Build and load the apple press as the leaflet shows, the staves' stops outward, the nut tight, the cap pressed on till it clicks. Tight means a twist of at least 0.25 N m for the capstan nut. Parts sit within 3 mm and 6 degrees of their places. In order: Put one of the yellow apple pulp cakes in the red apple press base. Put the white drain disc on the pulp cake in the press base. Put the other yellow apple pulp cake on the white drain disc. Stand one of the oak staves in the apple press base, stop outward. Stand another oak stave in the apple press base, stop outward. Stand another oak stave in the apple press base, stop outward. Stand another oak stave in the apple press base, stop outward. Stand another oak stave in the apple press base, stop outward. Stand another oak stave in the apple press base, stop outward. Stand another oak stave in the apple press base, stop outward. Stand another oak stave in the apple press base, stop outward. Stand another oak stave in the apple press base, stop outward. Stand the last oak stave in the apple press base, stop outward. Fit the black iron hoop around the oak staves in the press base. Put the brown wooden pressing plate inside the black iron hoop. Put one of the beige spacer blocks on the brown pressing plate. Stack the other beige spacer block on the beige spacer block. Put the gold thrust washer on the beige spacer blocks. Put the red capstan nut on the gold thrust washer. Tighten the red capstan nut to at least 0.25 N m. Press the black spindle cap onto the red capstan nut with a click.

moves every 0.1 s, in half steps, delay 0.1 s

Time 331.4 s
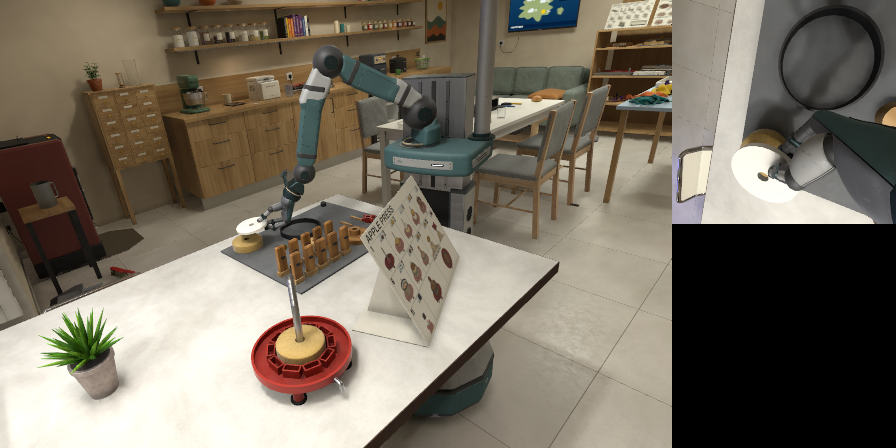C524 R422636567406523474519597516002t515532624i521549625m508549622e493513577

R534458431499484510500
R543460412500480503500
R548458398500478500500
R551454391500476500500
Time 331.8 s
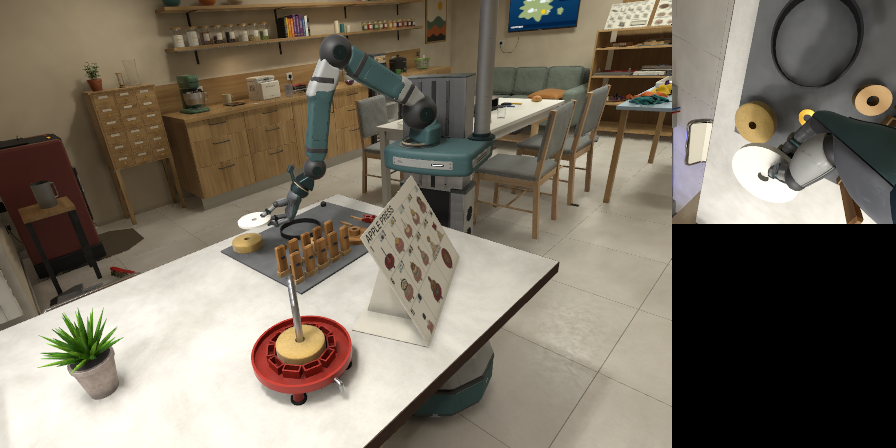C524 R429628553409519463513598517002t515532624i521549625m508549622e498507572

R553454389500474500500
R553454386500474500500
R554454385500474500500t503533484m497492496
R554454385500474500500
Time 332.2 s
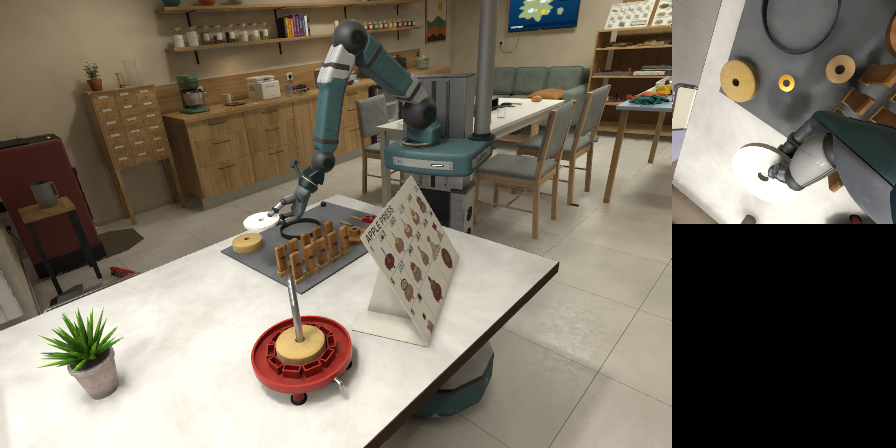C524 R440618530417519447510598519002t515532624i521549625m508549622e509499564

R554454385500474500500
R552452383500474500500t504532485m501493497
R552452383500474500500
R554452385500474500500
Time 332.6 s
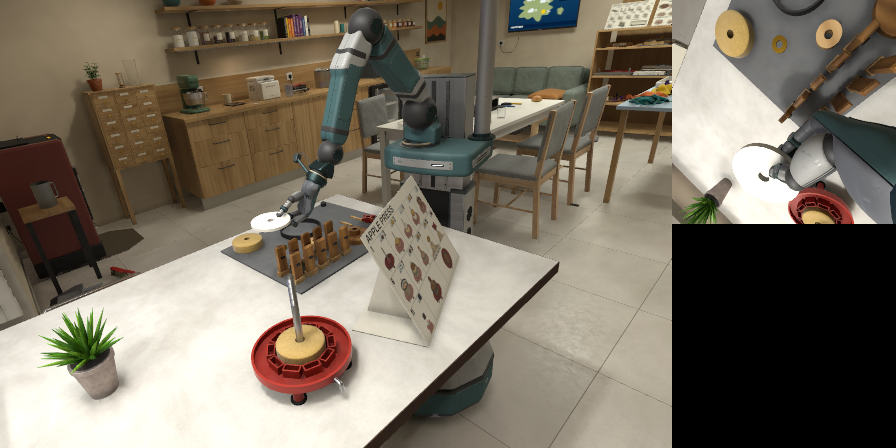C524 R451609506428519433506598521002t514533624i520550625m505550623e520493558

R554454385501476499500t503532485m499491496
R552454383500476500500
R549458381500476500500
R544464378500478500500
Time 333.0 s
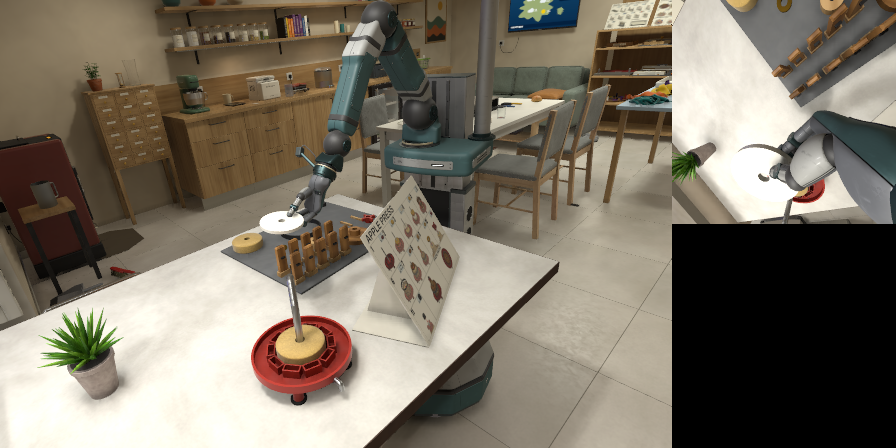C524 R462599482441519421503598522002t513533624i521550625m506551624e529490554

R536470375500480500500
R526480368500482500500
R518488369500484500500
R511494373500488500500
